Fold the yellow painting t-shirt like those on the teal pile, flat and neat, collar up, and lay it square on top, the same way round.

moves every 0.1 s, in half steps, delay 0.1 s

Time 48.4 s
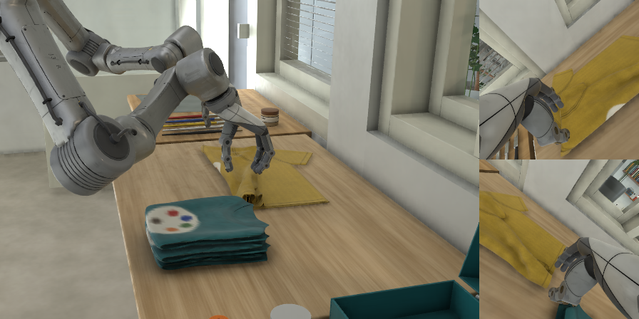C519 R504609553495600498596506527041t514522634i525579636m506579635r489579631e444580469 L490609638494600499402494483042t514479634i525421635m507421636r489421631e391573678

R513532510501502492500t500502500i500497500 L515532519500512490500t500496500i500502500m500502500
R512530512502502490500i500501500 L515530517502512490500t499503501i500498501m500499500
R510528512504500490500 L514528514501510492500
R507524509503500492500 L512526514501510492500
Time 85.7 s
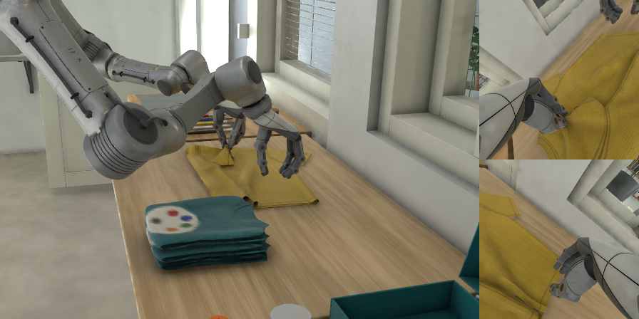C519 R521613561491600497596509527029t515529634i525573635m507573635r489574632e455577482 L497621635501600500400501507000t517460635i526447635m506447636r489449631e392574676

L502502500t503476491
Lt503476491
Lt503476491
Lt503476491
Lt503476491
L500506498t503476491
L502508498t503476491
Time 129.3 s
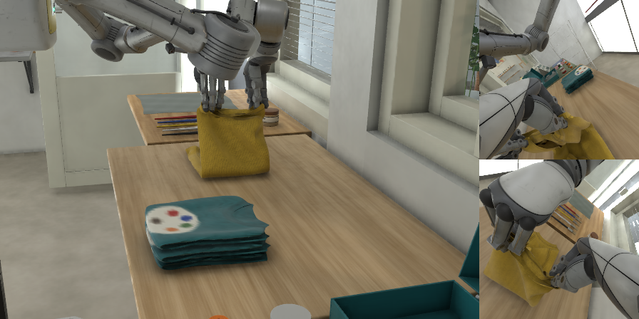C519 R513590620507597477474524594000t517540636i528553635m506556636r489551631e493544529 L482589614509595471474531591000t516461635i524447635m508445637r489449632e401565701

R482512548494500497500t503525490 L484518546494500499500t503474490
R482516546494500497500t503525490 L485522544494500499500t503474490
R483522544492500497500t503525491 L485524542492500499500t503474490
R485524542494500497500t503525491 L487526540494500499500t503474490
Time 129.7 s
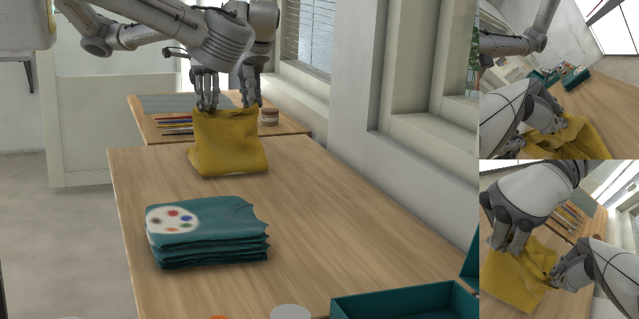C519 R509593629508596472475529592000t517540635i528553635m506556636r489551631e492543539 L479592623510594466474535590000t516461635i524447635m508445637r489449632e394564705

R485528540494500497500t503525491 L488530538494500499500t503474490
R488530537494500497500t503525490 L490532535494500499500t503474490
R489530533494500497500t503525490 L491532529494502499500t503474490
R490530527494500497500t503525490 L492530523496500499500t503474490
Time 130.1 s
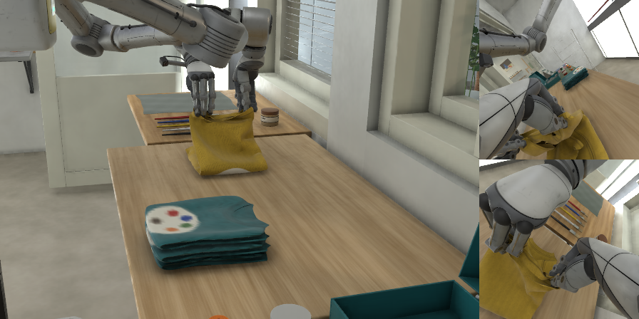C519 R506599639510594466475535590000t517540636i528553635m506556636r489551631e487543553 L476599632511591461475541588000t516461635i524447635m508445637r489449632e386565706

R493532519496500497500t503525490 L493530519496500499500t503474490
R496522510498500498500t503525491 L496522512t503474490
R498510502t503525491 L497510504498500500500t503474490
Rt503525491 Lt503474490
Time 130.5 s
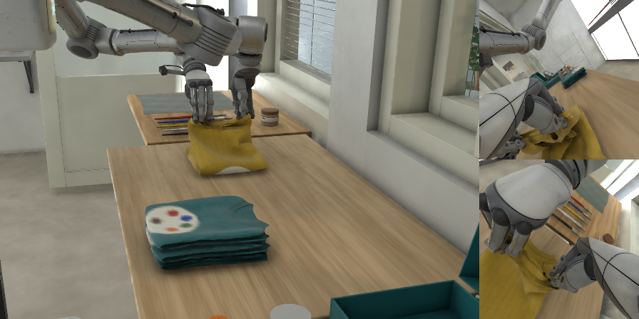C519 R505604643511592463476538589000t517540636i528553635m506555636r489551631e485544558 L475604636511590458475543587000t516461635i524447635m508445637r489449632e384566706

R498502498500500500500t503525490 Lt503474490
Rt503525490 Lt503474490
Rt503525490 Lt503474490
Rt503525491 Lt503474490
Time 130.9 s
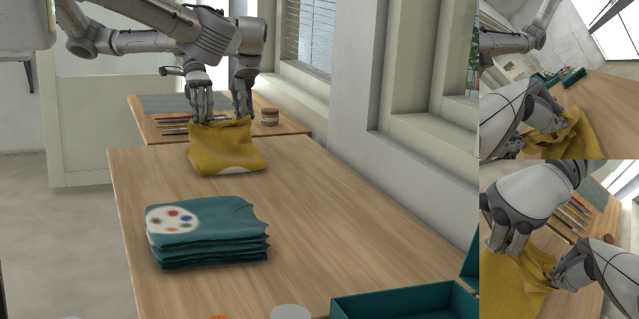C519 R505604643511592463476538589000t517540636i528553635m506555636r489551631e484544558 L474604636511590458475544586000t516461635i524447635m508445637r489449632e383566706

R500500498t503525491 Lt503474490
R501500494t503525491 L501502496t503474490
Rt503525490e512476498 Lt503474490
Rt503525490 Lt503474490
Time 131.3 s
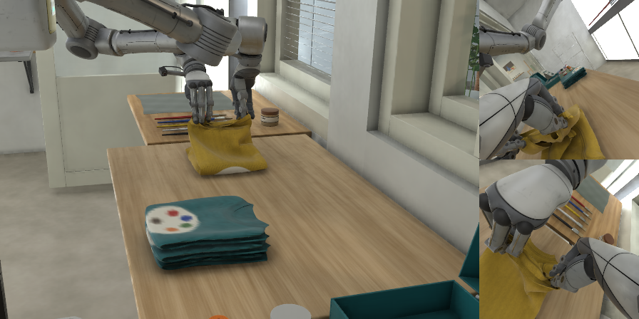C519 R505604642511592463476538589000t517540636i528553635m506555636r489551631e485544558 L475604636511590458475544586000t516461635i524447635m508445637r489449632e384566706

Rt503525490 Lt503474490
Rt503525490 Lt503474490
Rt503525491 L500500498t503474490
Rt503525491 Lt503474490
R500504500t503525491 L500502500t503474490
R497508504498500500500t503525490 L497508504498500498500t503474490
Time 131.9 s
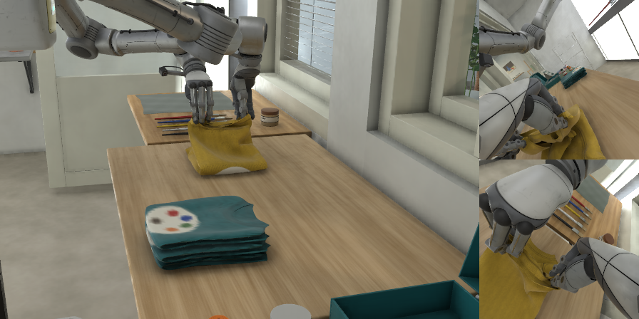C519 R505604642511592463476538589000t517540636i528553635m506555636r489551631e485543558 L475604636511590458475544586000t516461635i524447635m508445637r489449632e384566705

R495514507494500499500t503525490 L495516507494500497500t503474490
R494518509492500497500t503525490 L492520509492500497500t503474490
R496522512490500496500t503525491 L492522511492500497500t503474490
R496524512490500496500t503525491 L494524509490500498500t503474490
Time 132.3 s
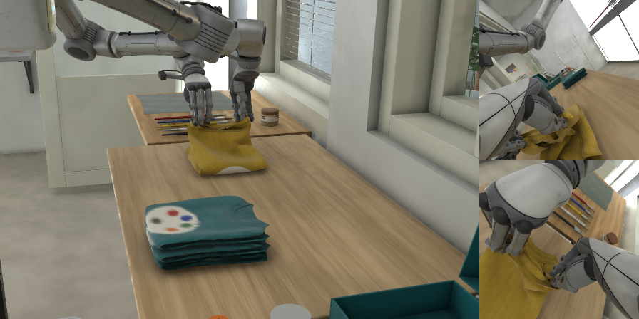C519 R505606644511591460476542588000t517540636i528553635m506555636r489551631e483543562 L474606637513588455476547585000t516461635i524447635m508445637r489449632e382567705

R496526512490500496500t503525491 L496526510490500498500t503474490
R496526510490500496500t503525490 L496528510490500498500t503474490
R494526509490498496500t503525490e487472542 L496528510490500496500t503474490
R495526507488498496500t503525490e485468544 L497526508490500496500t503474490
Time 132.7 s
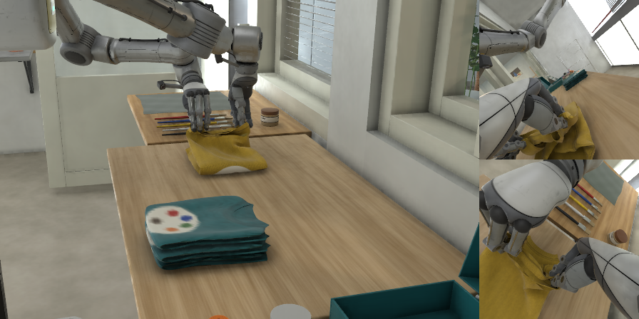C519 R504611646513587453477549584000t517540636i528553635m506555636r489551631e478542571 L473611640514584448477554581000t516461635i524447635m508445637r489449632e380571702

R497526508490500496500t503525491e481472543 L497524508490500496500t503474490
R497524506490500496500t503525491e479476541 L495524505490500496500t503474490
R495522503492500497500t503525491e482478538 L495522503490500498500t503474490
R497518504494500497500t503525490e482478534 L500520502492500499500t503474490
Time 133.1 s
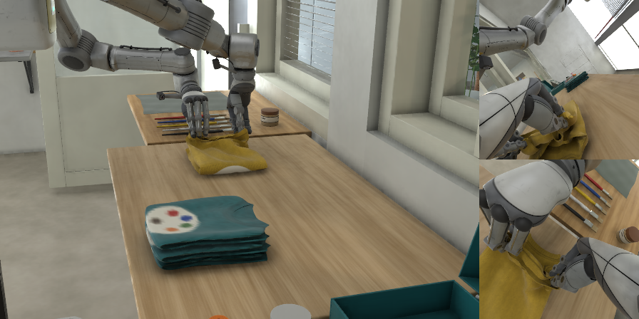C519 R503617647515583446478556580000t517540636i528553635m506555636r489551631e471540580 L472616641517580442478560577000t516461635i524447635m508445637r489449632e378574698

R500514502494500497500t503525490e485476528 L502516500t503474490
Rt503525490e495480515 L500510500498500500500t503474490
Rt503525491 Lt503474490
R502502500t503525491 Lt503474490
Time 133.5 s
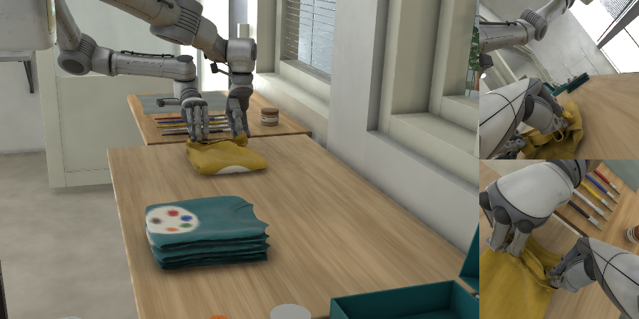C519 R503619648516580443479560577000t517540636i528553635m506555636r489551631e466539586 L472619642517577439479564574000t516461635i524447635m508445637r489449632e379576696

Rt503525491 Lt503474490
Rt503525491 Lt503474490
Rt503525490 Lt503474490
Rt503525490 Lt503474490
R502502502t503525490 Lt503474490
Rt503525491 Lt503474490
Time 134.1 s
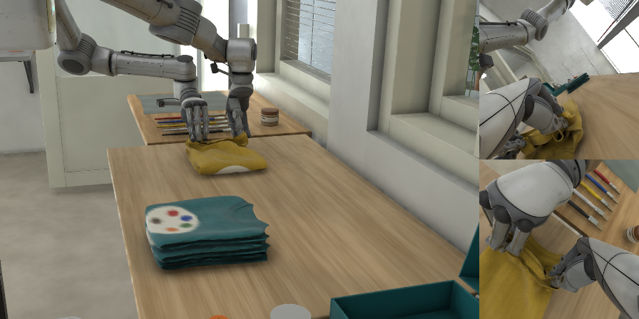C519 R503619648516580443479559577000t517540636i528553635m506555636r489551631e466539586 L472619642517577438479564574000t516461635i524447635m508445637r489449632e379576696

Rt503525491 Lt503474490
Rt503525491 Lt503474490
Rt503525490 Lt503474490
Rt503525490 Lt503474490
R502504502t503525490 L500502502t503474490
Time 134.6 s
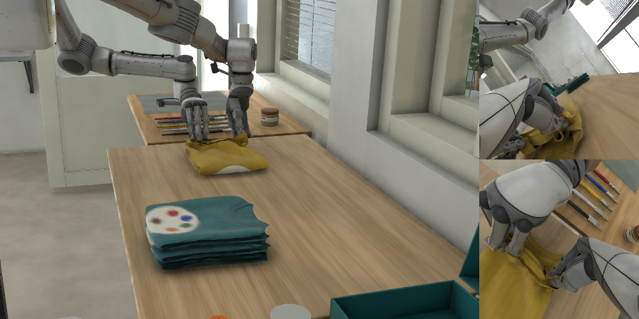C519 R503619648516580443479559577000t517540636i528553635m506555636r489551631e465538587 L472619641517577439479564574000t516461635i524447635m508445637r489449632e379576696

R501504506502500500500t503525491 L499502504t503474490
R498504510504500501500t503525491 L499504508t503474490
R498504510504500501500t503525491e514476502 L498504510t503474490
R498506510504500501500t503525490e511474506 L498504510498500498500t503474490
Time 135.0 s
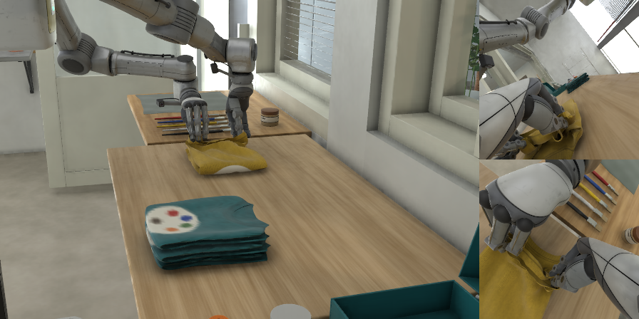C519 R502619650516582444478558579000t517540636i528553635m506555636r489551631e464538588 L471620643517577438479564574000t516461635i524447635m508445637r489449632e379576696

R500506510504500501500t503525490e505476509 L496502510t503474490
R498504512506500501500t503525490e504480511 L496502510t503474490
R498504512506500501500t503525491e504480511 L496504510t503474490
R498504512t503525491e500478510 L497504508t503474490
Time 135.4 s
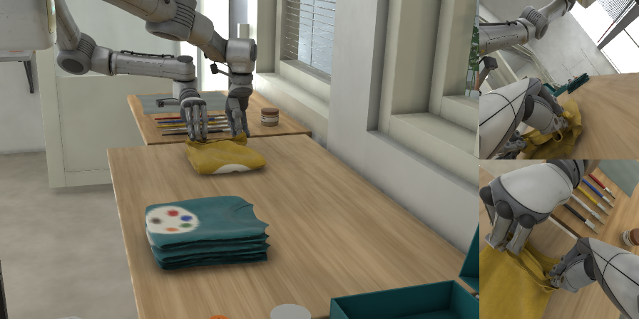C519 R502620652516584447478555581000t517540636i528553635m506555636r489551631e462537590 L471620645518576438479565573000t516461635i524447635m508445637r489449632e378576696

R501504508504500501500t503525491e502482511 L499504506t503474490
R501504506t503525490e505484507 L499502504498500500500t503474490
Rt503525490e507484505 Lt503474490
Rt503525490e512482504 Lt503474490
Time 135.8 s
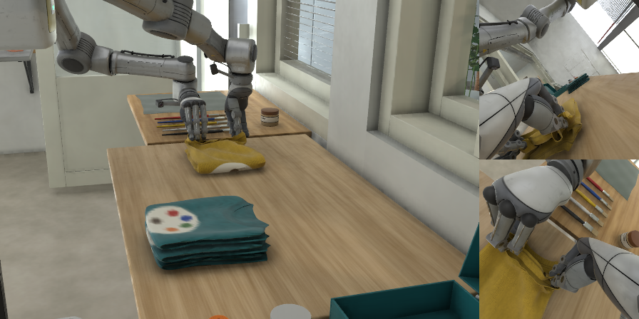C519 R502620653515584449477554581000t517540636i528553635m506555636r489551631e461537591 L471620646518576437479565573000t516461635i524447635m508445637r489449632e378575696

Rt503525491e512482504 Lt503474490
R502502502t503525491e512484504 Lt503474490
Rt503525491e512482504 Lt503474490
Rt503525490 L498502498t503474490
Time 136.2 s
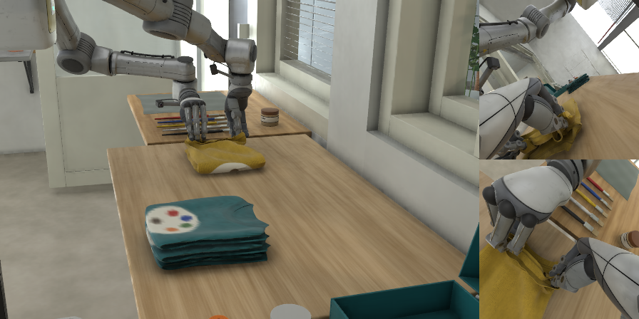C519 R501620653515584449477554581000t517540636i528553635m506555636r489551631e461537591 L471620646518576437479565573000t516461635i524447635m508445637r489449632e378576696

Rt503525491 Lt503474490
Rt502518493i495493497m501497498r500504500 L500500498t502481493i500504498m498505496r500496500
R500502500t500504497i498506501m501507499r500508500 L500498500t500495497i501493500m499494498r500488501
R500500500t499492499i498512500m501513500r500521502 L500498500t499506499i501486501m499489498r500486500
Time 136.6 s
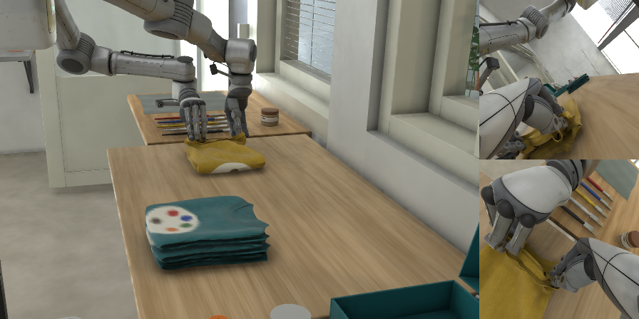C519 R501620653515584449477554581000t517540635i526554636m506557635r489555631e462536590 L470620646518576437479565573000t517460635i525445636m507443636r489445632e378576697

R502498500t499490499i499516499m500514500r500516501 L500498500t499509499i500483499m499486499r500483501
R502498502t498488500i498511497m500512500r500511500 L502498500t498512500i500485499m499487500r500491499
Rt499495500i499510499m500505500 L502498500t499505500i500494499m499494500r500494499
R501498506i500504501m500501500r500501499 L499496504i500499500m500499500
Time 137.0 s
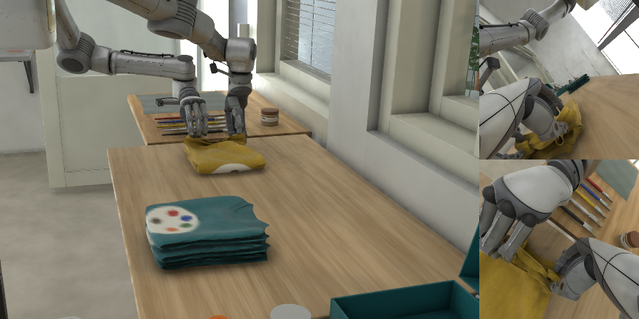C519 R501620653515584449478554581023t515530634i524568634m507571635r489571632e464536590 L471619646518576437479565573025t515470634i525428635m506429635r489430632e378575697

R501496508504500503500t500501500 L496494510r500499500
R498494510506500503500 L496494512502500500500t500496499i500499500m501500500r500502500
R501492508506502501500i500499500 L496492512t500499500i500501500m500501500r500500501
R499490508506502501500 L496490513
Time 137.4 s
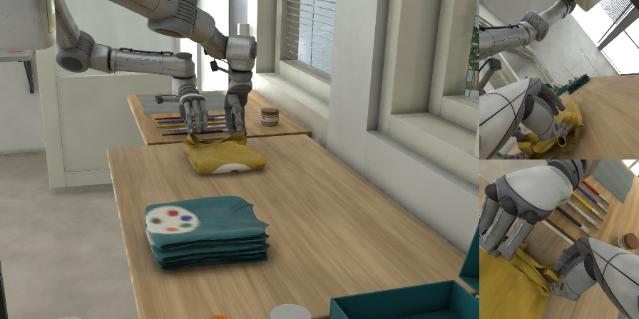C519 R501618655514586451477551583024t515530634i525571636m507571635r489571631e465535589 L470617649518576438479565573023t516468634i525428635m507429635r489430631e377574698

R501488508508500501500 L495490515502500500500r500499500
R498486510510500504500 L495488515
R499484508510500504500 L494484513504500501500m500499500
R499480508510500504500e538462478 L496482513504500503500
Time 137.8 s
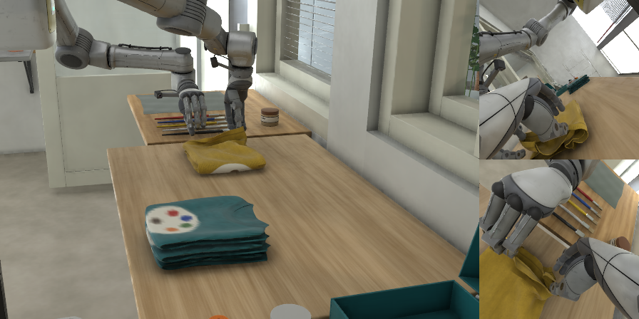C519 R501615657513589456476545586024t515530634i525571635m507571635r489571631e471533584 L469614652518577439479563574023t515469634i525430635m506430635r489429631e375572701

R497474506510500504500e540462476 L496480513504500503500
R500468502510500504500e542464466 L498476514506500501500
R501464494510500504500e547462459 L498474514506500501500
R505456485512500504500 L498470514508500501500
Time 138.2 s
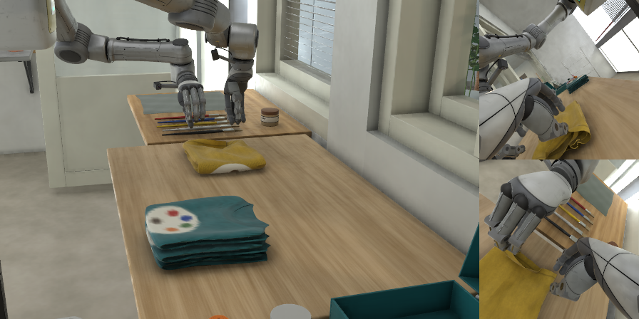C519 R501608658511592463475539589024t515530634i525571635m507571635r489571631e479529578 L468609656516580442478560577023t515469634i525430635m506429635r489429631e374568705

R508448475512500504500 L500468512510500502500
R510444465512500504500 L502466511512500504500
R507444457510502504500 L502464511513500504500
R508452451510502504500 L507466509515500505500
